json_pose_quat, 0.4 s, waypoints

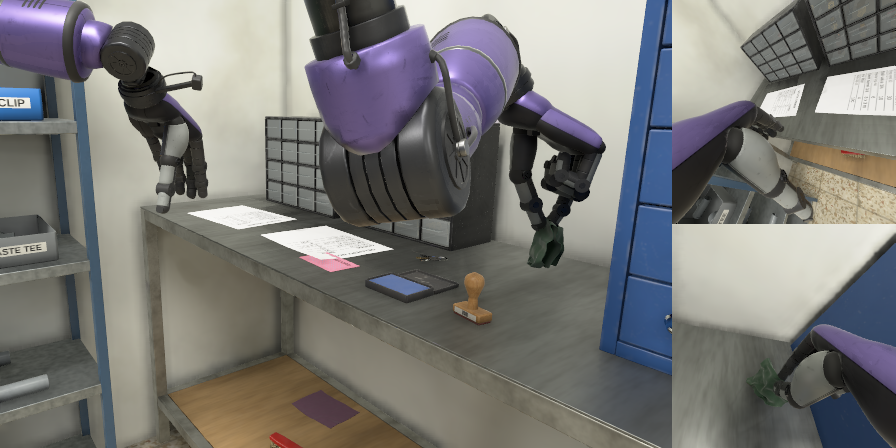R 623 -786 1016, 3 -3 -100, 19 -98 4, 0, tips 27 70 215, 29 96 217, 12 79 110, -17 75 98, -39 73 89. L 764 -24 1010, 0 0 -100, -100 0 0, 168, tips 26 19 216, 37 -182 218, 7 -183 219, -22 -184 213, -49 -181 180. Camera -349 -502 1207, 97 11 -22, 11 -99 1
{"right": {"position": [0.623, -0.786, 1.016], "rotation": [0.018, 0.995, 0.095, 0.015], "gripper": 0.000, "thumb": [0.027, 0.070, 0.215], "index": [0.029, 0.096, 0.217], "middle": [0.012, 0.079, 0.110], "ring": [-0.017, 0.075, 0.098], "little": [-0.039, 0.073, 0.089]}, "left": {"position": [0.764, -0.024, 1.010], "rotation": [0.001, 0.707, -0.707, 0.000], "gripper": 0.168, "thumb": [0.026, 0.019, 0.216], "index": [0.037, -0.182, 0.218], "middle": [0.007, -0.183, 0.219], "ring": [-0.022, -0.184, 0.213], "little": [-0.049, -0.181, 0.180]}}

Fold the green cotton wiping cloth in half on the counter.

{"right": {"position": [0.623, -0.787, 1.018], "rotation": [0.096, 0.991, 0.083, 0.041], "thumb": [0.028, 0.085, 0.210], "index": [0.031, 0.082, 0.212], "middle": [0.011, 0.079, 0.110], "ring": [-0.018, 0.075, 0.098], "little": [-0.038, 0.073, 0.090]}, "left": {"position": [0.765, -0.024, 1.010], "rotation": [0.000, 0.707, -0.707, 0.000]}}
